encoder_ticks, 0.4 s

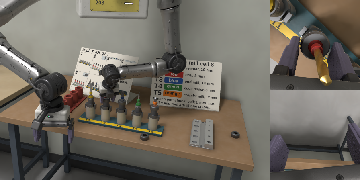R joints 56 46 -89 92 64 -67 66, 481 -269 239, 1 0 -100, -25 -97 -1, 94. L joints 0 18 -86 105 26 -88 88, -6 -6 139, -41 -1 -91, -4 100 1, 47. Torso joints 702. Base. Camera 1295 -259 736, -89 27 -38, 27 96 6
2681,2573,1030,3094,2774,1286,2796,94,2051,2247,1068,3239,2340,1042,3045,47,702,0,0,2048

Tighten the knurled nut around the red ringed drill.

2681,2574,1030,3095,2774,1286,2797,94,2144,2166,935,3178,2378,943,2823,34,702,0,0,2048
